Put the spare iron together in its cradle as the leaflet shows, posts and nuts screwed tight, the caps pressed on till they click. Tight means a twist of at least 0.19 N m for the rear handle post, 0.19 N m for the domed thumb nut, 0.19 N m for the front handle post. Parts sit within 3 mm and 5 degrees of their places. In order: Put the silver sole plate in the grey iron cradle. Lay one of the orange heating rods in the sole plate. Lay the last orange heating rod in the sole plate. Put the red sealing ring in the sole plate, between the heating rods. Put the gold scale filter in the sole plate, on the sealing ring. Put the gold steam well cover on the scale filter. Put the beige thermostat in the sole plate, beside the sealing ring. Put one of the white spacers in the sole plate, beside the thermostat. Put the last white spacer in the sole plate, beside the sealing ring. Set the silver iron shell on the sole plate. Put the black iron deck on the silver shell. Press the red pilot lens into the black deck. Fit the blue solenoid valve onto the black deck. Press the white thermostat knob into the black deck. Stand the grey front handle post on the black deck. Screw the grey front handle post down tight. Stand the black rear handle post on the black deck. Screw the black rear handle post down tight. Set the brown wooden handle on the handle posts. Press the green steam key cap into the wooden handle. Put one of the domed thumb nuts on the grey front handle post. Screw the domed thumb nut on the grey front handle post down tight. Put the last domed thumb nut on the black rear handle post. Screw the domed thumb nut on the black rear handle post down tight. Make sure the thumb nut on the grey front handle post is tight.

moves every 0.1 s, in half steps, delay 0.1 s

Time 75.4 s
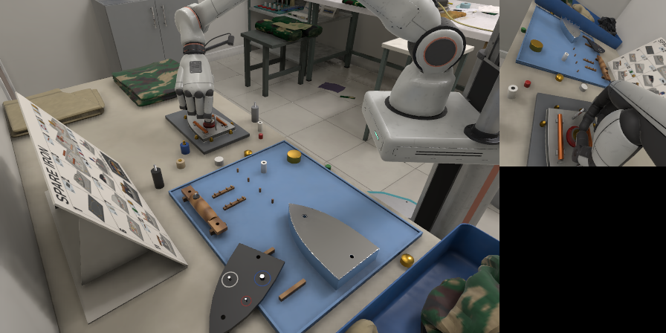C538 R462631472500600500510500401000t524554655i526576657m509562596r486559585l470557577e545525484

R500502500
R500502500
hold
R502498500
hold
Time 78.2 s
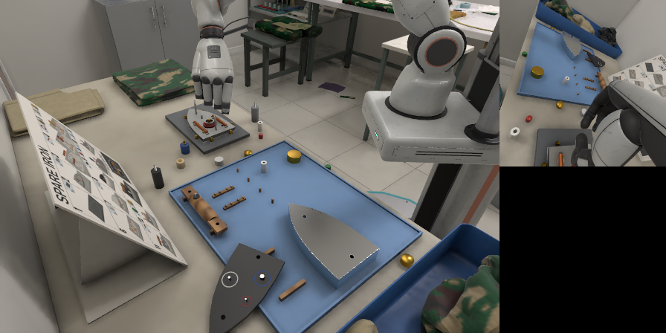C538 R481616459499600501510501401002t524550655i525584657m509562605r486557594l470555585e563504477

R588500444498500498500
R588502444
R590504444
R590506444
R586514446
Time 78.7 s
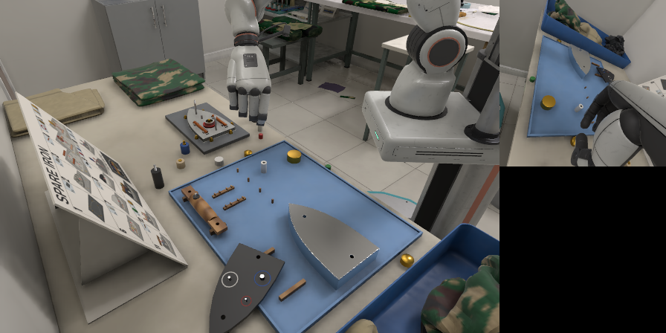C538 R505617443499600501510501400002t524550655i525584657m509562605r486557594l470555585e581493470

R584522446
R574534453
R564546461
R543550476
R520544489
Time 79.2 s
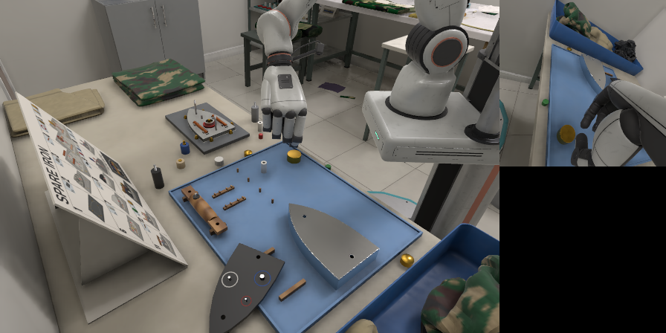C538 R524628432500600501510501401002t524550655i525584657m509562605r486558594l470555585e587490467

R506526498
hold
hold
hold
hold
R502502502t500495500i499504500
